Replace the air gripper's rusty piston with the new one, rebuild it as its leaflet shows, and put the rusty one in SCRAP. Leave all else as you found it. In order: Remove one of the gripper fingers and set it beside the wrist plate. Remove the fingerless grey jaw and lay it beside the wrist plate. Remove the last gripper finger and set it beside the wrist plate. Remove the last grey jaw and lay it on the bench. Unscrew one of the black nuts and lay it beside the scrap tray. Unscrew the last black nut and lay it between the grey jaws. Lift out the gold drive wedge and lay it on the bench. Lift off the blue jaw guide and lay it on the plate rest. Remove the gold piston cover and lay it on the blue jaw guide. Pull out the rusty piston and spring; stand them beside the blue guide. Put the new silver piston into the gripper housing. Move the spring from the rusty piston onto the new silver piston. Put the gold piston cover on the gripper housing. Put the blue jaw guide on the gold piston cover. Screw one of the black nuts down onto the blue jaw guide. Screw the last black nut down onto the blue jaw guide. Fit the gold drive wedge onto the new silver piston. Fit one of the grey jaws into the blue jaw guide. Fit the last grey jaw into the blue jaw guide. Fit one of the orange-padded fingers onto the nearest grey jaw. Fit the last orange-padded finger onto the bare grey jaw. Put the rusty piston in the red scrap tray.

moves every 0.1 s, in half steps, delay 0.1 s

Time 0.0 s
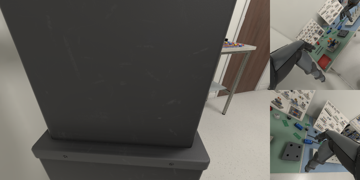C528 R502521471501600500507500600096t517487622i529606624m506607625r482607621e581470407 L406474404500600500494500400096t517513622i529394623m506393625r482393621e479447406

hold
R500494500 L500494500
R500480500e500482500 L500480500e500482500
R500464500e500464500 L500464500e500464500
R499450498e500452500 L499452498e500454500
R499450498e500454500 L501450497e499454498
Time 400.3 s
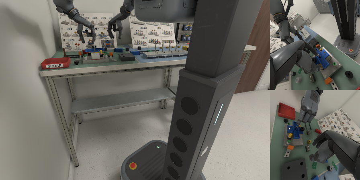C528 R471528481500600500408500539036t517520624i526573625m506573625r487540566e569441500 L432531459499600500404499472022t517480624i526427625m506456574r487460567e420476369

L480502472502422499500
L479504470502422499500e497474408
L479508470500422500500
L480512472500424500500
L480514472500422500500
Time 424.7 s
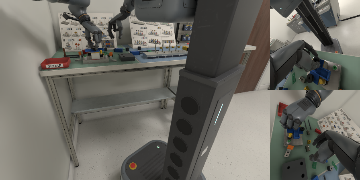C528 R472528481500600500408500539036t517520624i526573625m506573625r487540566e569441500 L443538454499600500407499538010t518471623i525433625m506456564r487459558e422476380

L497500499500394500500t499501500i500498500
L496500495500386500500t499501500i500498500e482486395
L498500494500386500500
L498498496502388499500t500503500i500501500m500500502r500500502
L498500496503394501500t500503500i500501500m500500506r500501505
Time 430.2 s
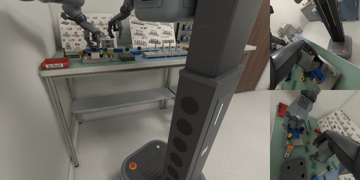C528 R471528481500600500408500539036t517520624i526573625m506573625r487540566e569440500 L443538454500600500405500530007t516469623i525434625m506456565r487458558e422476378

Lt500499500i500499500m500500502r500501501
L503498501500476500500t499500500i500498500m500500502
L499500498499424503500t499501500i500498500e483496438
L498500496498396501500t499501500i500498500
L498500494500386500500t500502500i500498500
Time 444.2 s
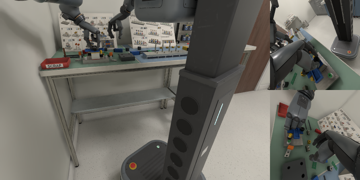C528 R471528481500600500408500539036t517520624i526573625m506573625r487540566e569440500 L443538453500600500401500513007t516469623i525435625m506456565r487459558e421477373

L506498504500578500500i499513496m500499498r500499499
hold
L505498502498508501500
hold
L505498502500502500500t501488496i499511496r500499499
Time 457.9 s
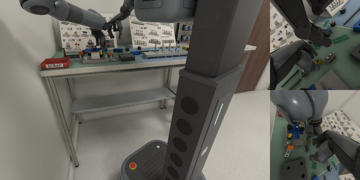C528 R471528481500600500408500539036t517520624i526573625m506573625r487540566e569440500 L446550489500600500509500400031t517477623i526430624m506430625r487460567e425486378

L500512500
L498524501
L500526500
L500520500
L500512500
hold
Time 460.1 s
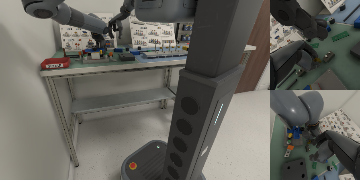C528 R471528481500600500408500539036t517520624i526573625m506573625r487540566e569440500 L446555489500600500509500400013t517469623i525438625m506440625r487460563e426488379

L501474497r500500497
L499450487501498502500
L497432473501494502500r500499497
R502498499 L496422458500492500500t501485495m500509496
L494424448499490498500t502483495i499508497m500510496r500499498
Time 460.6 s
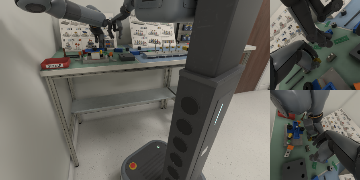C528 R471528481500600500408500539036t517520624i526573625m506573625r487540566e569440500 L445543485499600500512500401013t517469623i525438625m506440625r487459559e424484375

L494434448499490498500t502481494i499509497m500511495r500499498e481458454
L493448453500490500500t502480493i499510496
L494468448498490501500r500499499
L492484438497488499500i499509497
R500500500 L492492438499486498500
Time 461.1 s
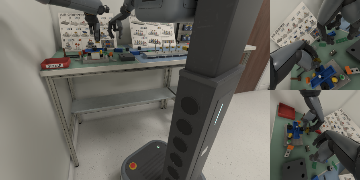C528 R472528481500600500408500539036t517520624i526573625m506573625r487540566e569440500 L443529469500600500523500403013t517469623i525439624m506440625r486457556e419475359

L492496445500488500500
L495502461498492501500
L497506477498496501500
hold
hold
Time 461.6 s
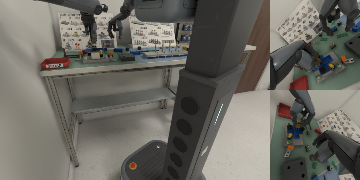C528 R471528481500600500408500539036t517520624i526573625m506573625r487540566e569440500 L441530460500600500529500404013t517469623i525439624m506440625r486457556e419473350

hold
hold
hold
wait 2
L500500500500506500500
L500502500500512500500
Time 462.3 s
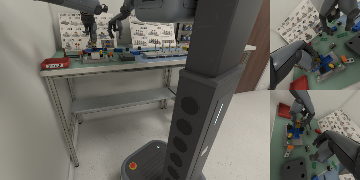C528 R471528481500600500408500539036t517520624i526573625m506573625r487540566e569440500 L442530461500600500528500404013t517469623i525439624m506440625r486457556e419473351

L500504500500514500500
L500504500500516500500
L499504503500516500500
L501504502502514499500
L500508500502508499500
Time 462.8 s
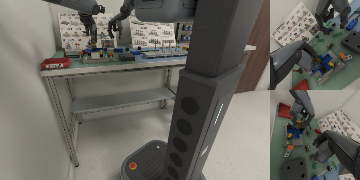C528 R471528481500600500408500539036t517520624i526573625m506573625r487540566e569440500 L441531461500600500514500401013t517469623i525439624m506440625r486457556e419471350

L499514498500504500500
hold
Lt501484495i499508497m500510495
Lt500487496i500507498m500509496
hold
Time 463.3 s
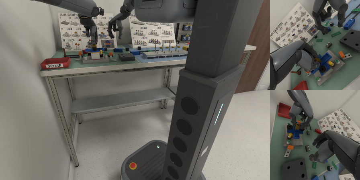C528 R471528481500600500408500539036t517520624i526573625m506573625r487540566e569440500 L441533461500600500512500401013t517469623i525439624m506440625r486457556e419472350

L500500500m500508496
L500506500
L502512499
L502512499
L500510500
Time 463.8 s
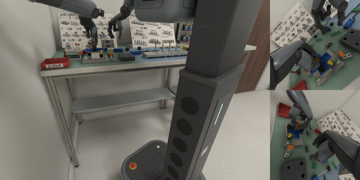C528 R471528481500600500408500539036t517520624i526573625m506573625r487540566e569440500 L441535461500600500512500401013t517469623i525439624m506440624r486457556e419473350

L500506500
Lt501485496m500509496
L500504500t501483495i499508498m500510496
Lt502481494i499509497m500511495
Lt502480494
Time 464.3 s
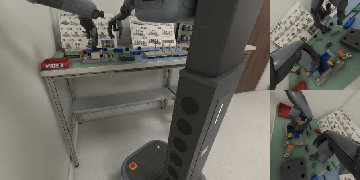C528 R472528481500600500408500539036t517520624i526573625m506573625r487540566e569440500 L441535461500600500512500401013t517469623i525439625m506440624r486457556e419474350

hold
hold
L499506503500498500500
L499508503500494500500
L499508503
Lt501488496i500506498m500508497
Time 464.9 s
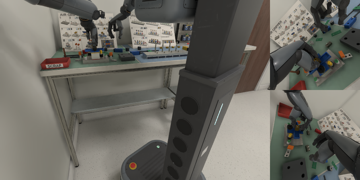C528 R472528481500600500408500539036t517520624i526573625m506573625r487540566e569440500 L441536461500600500515500401013t517469623i525439624m506441624r486457556e419475350

Lt500496499i500502499m500502499
Lt500501500i500499500m500499500
Lt500501500i500499500m500498500
Lt500502500i500498500m500497500
Lt500503500i500498500m500497500
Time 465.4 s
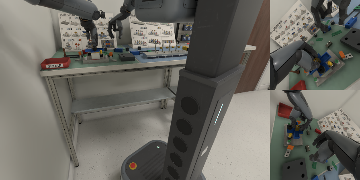C528 R472528481500600500408500539036t517520624i526573625m506573625r487540566e569440500 L441536461500600501515501401015t517470623i525437625m506439624r486457556e419475350

Lt499504500i500498500m500496501
Lt499505500m500496501
Lt499505501m500495502
Lt499506501
Lm500494502
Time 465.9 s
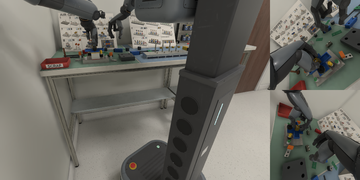C528 R472528481500600500408500539036t517520624i526573625m506573625r487540566e569440500 L441536461500600501515501401017t517470623i525435625m506438623r486457556e419475350

Lt499506501
Lt499507501m500494502
Lm500494502
Lt499508502m500493503
hold
Lt499508502
Lt499509501
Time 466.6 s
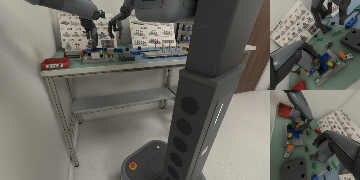C528 R472528481500600500408500539036t517520624i526573625m506573625r487540566e569440500 L441536462500600501515501401019t517471623i525435625m506437624r486457556e419475350

L499506498497498499500m500493503
L500506496497494499500
L500506496499490498500t499510501
L500506496500490500500m500493502
L500506496498490501500m500493502
L500506496497490499500m500493502
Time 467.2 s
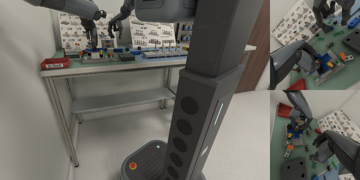C528 R472528481500600500408500539036t517520624i526573625m506573625r487540566e569440500 L441535462499600501522501402020t516472623i525435625m506435625r486457556e420476351

L500506496499490498500t500510501
L501506493500490500500t500511501
L501506493498490501500e501502502
L502506495497492499500
Lt500509502m500497501
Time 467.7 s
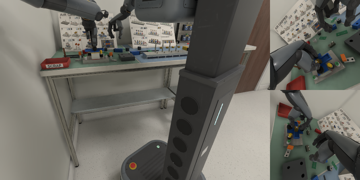C528 R472528481500600500408500539036t517520624i526573625m506573625r487540566e569440500 L442535461500600500530501405028t516478623i525435625m506432625r486457556e420477351

hold
Lt501502501m500500501
L499508498500498500500t500494500i500505500m500506499r500502510
Lt500492499m500507499
Lt500491499i500505500m500508499
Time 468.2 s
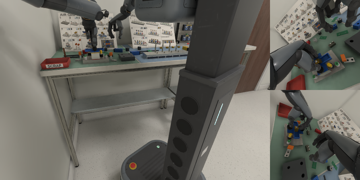C528 R472528481500600500408500539036t517520624i526573625m506573625r487540566e569440500 L442535461500600500531500405024t516478624i525438625m506436625r487459564e420477351

Lt501491499i500505500m500506499r500500503
Lm500504500
Lt501491499i500502500
Lt501491499m500501500
Lt501490499
Lt501490499
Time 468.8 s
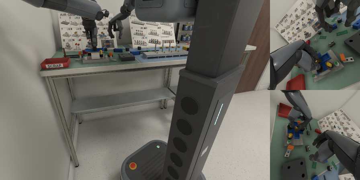C528 R472528480500600500408500539036t517520624i526573625m506573625r487540566e569440500 L442535460500600500531500405016t516475625i524443625m506442625r487459567e420477351

Lt501489499
Lt501493499i500501500m500501500
Lt502488497i500503499m500503499r500500499
Lt502488497i500505499m500504499r500500497
hold
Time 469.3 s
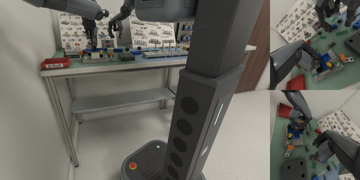C528 R472528481500600500408500539036t517520624i526573625m506573625r487540566e569440500 L442535460500600500531500405005t517466623i524446624m506444624r487459566e420477351

L498506501r500500497
Lm500501499r500500497
hold
L499504498500502500500t500497500m500502500
L499504498499506498500m500502500r500499499
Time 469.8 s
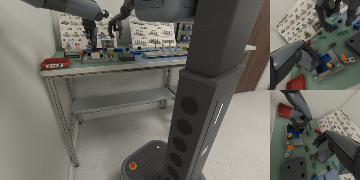C528 R472528481500600500408500539036t517520624i526573625m506573625r487540566e569440500 L442535461500600501531501405000t518462622i524448624m506446623r487459562e420477351

L499504498499506498500
L500506500498504501500i500502500m500503499r500499499
L499508498r500500499
L500508496t499499500i500501500m500502500
Lt499500500i500499500m500501500
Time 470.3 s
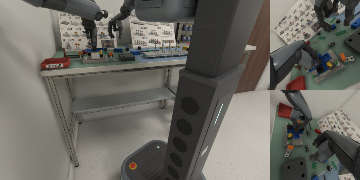C528 R472528481500600500408500539036t517520624i526573625m506573625r487540566e569440500 L442535461499600500528501404000t518462623i524449624m506446624r487458560e420476351

L499508498499500498500r500500501
Lm500501500
Lt500499500i500501500m500499500r500499500
Lt500501500i500499500r500500499
Lt500502500i500498500m500498500
Lt500503500i500497500m500497500
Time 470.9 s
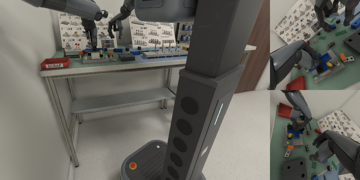C528 R472528481500600500408500539036t517520624i526573625m506573625r487540566e569440500 L442535461500600501527501404000t517463623i524448624m506446624r487458560e420476351

Lt500503500i500496501m500496501
Lt500509500i501486501m500488501r500501503
Li502483501m500486501r500501505
Lt500505500i502482501m500486501r500501505
Lt499505501i501491501r500500504
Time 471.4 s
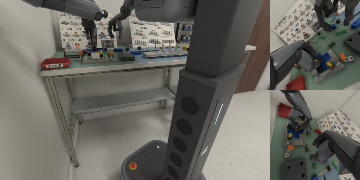C528 R472528481500600500408500539036t517520624i526573625m506573625r487540566e569440500 L442536461500600500528500404019t518468622i525433624m506433624r487460564e420476351

Lt499506502i500500501m500498501
Lt499507502
Lt498508502i500501501m500500502
Lt498509501m500500501
Lt498509501m500500501
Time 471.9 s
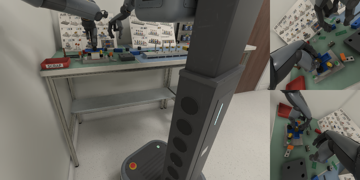C528 R472528481500600500408500539036t517520624i526573625m506573625r487540566e569440500 L442536461500600500528500404019t518469623i525434625m506434624r487459566e420476351

Lt498509501i500500501
Li500499500
Lt498509502i500499500m500499501
Lt498510501
L500500496t498510502
L500490496t498511502
L499478498t498517501i500495500m500494501
L495470504t499509500m500496500
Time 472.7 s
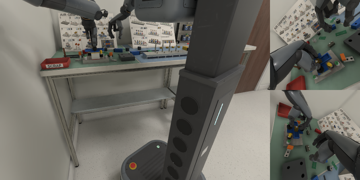C528 R471528481500600500408500539036t517520624i526573625m506573625r487540566e569440500 L441533461500600500528500404031t516480625i525433625m506432625r487459566e419475351

L488478518t501499499m500497499
L477494538t501494499i500499500
L462508559500502500500
L450520573t501497500e500508563
L451534575
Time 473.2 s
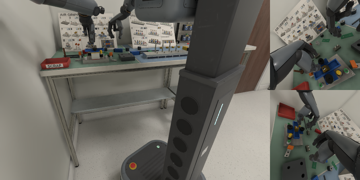C528 R471528481500600500408500539036t517520624i526573625m506573625r487540566e569440500 L434533472500600500527500404032t516478624i526429625m506429624r487459566e419476360

L459548563
L469556545t500499500
L477552533
L483542522
L488528514
